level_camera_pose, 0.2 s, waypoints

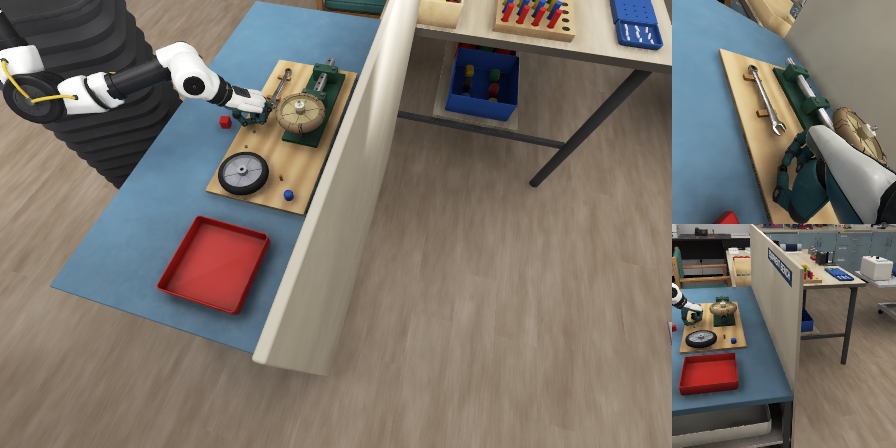R -235 637 645, 0 100 0, 91 0 40, 2, tips 17 34 106, 19 58 108, 6 45 62, -10 43 55, -22 42 51. Base. Camera 647, -2 89 45, 100 2 0
R441659411500600500591500540002t500500500i500500500m500500500r500500500l500500500 B500500500

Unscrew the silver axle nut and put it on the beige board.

R441660411500600500591500540003t501498500i500501500r500499500l501500500
